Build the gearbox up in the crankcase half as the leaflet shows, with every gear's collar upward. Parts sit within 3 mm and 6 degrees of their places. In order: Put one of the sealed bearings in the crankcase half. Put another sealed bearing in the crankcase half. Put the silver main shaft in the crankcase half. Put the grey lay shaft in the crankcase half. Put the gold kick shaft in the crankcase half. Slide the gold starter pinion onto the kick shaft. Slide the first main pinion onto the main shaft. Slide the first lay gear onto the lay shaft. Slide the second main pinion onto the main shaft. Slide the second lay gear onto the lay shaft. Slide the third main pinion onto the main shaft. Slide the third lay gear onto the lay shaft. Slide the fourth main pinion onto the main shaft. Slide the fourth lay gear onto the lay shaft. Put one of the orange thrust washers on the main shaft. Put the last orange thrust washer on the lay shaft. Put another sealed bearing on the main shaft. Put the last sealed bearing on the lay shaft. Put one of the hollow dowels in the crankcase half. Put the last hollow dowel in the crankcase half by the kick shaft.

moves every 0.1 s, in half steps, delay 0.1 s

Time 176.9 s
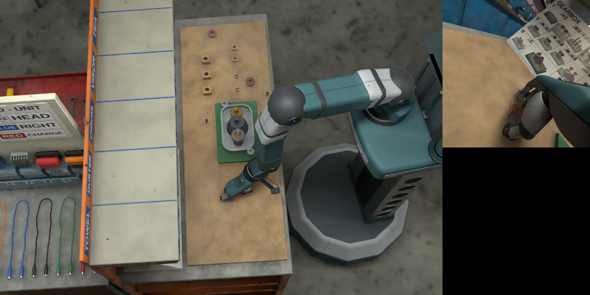C568 R496956388500600500406500467018t517524607i517570607m506543574e530815404

Ri500495500
Rt500502500i501495500
Ri500495500
R500500500t500499500i500500501
R500498500t500500499i500498499m500500499
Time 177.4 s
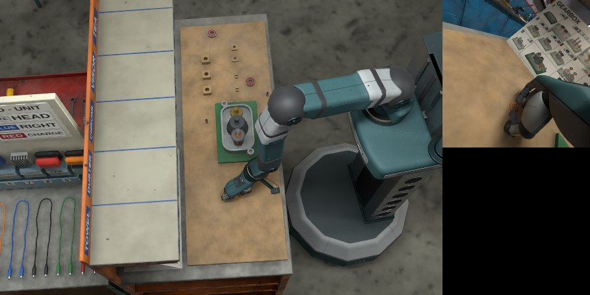C568 R496956388500600500406500467012t517527607i518564608m506543574e530815404

R500494500t500502498i500497498m500500497
R500486500t501504499i501496499
R500482500t500503499m500500497
R500480502t500502500i500498500m500500497
R500480502t500503501i500497501m500500503
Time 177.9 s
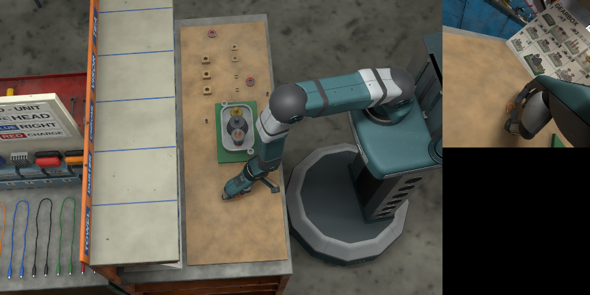C568 R497953388500600500406500467007t517530605i518561607m507543570e531813405

R500474500t500503501i500496501
R500470500t500504501
R500470500t500504500i500495500
R500474500t500504500i500495500
R500484500i500495500
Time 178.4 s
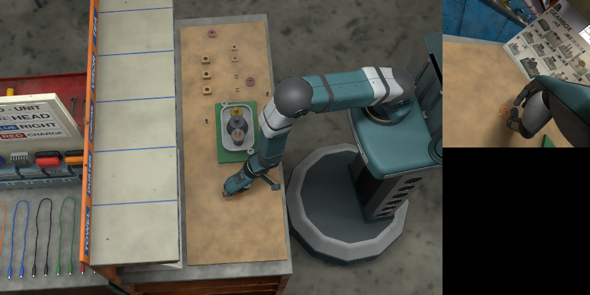C568 R496946389500600500406500467000t517535607i519556608m507543574e534807406

Rt500503500i500496500
Rt500503500
Rt500503500
Rt500496500i499509500
R500510500t499484501i498517499
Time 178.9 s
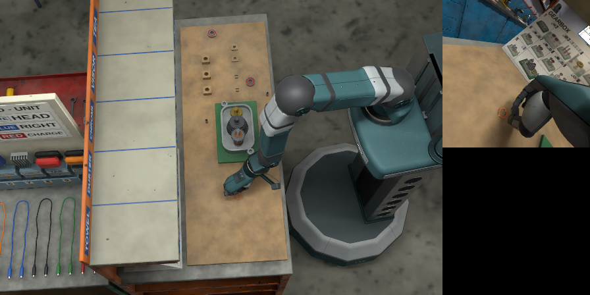C568 R497945389500600500406500467000t517538607i519552608m507543574e535805406

R500520500t499486499i498517499
R500518500t499488501i498513500
Rt500495500i499506500
Rt500497500
hold
